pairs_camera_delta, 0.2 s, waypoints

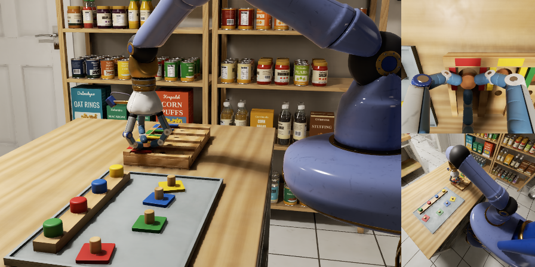R -141 33 1140, 0 96 28, 66 -21 72, 25, tips 0 -21 132, 18 10 132, -17 10 132. Base. Camera 384, 0 -96 -27

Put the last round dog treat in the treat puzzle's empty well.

position x=+0 y=+0 z=+0 grip=-3 thumb thumb_x=+0 thumb_y=+0 thumb_z=-1 index index_x=-1 index_y=+0 index_z=-1 middle middle_x=+0 middle_y=-1 middle_z=-1
